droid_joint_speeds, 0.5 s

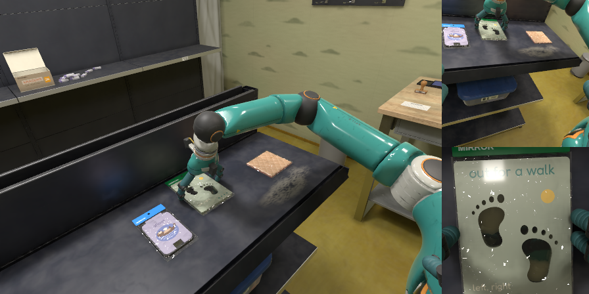R joints 115 79 -80 90 -95 93 -9, 586 -376 1021, 22 -27 -94, -72 -69 3, 106, tips 0 -63 146, 12 59 147, -12 62 146. L joints 82 50 13 137 -77 87 -52, 334 71 1232, 27 -90 -35, -91 -35 20, 126, tips 0 75 145, 12 -74 147, -12 -74 147. Torso joints 417. Camera 476 230 1517, 6 -85 -52, -100 -3 -5

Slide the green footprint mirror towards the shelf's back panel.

[0.00, 0.00, 0.00, 0.01, 0.00, 0.00, 0.00, 0.28, 0.000, 0.005, 0.002, 0.000, -0.013, 0.000, 0.000, -0.012, 0.001, 0.00, 0.00, 0.00, 0.00, 0.00, 0.00, 0.00, 0.00, 0.000, 0.000, 0.000, 0.000, 0.000, 0.000, 0.000, 0.000, 0.000, 0.000]
